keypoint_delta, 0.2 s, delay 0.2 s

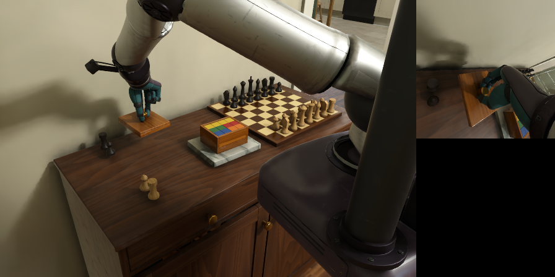R -188 426 859, 0 100 0, 4 0 100, 15, tips 15 29 124, 24 60 125, 6 60 125, -10 42 56, -22 41 51. Base. Camera 537, 0 51 86, 100 1 0

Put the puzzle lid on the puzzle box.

R537478500505501514492501483t501514496i499493498m500493497r500500500l500500500 B500500500
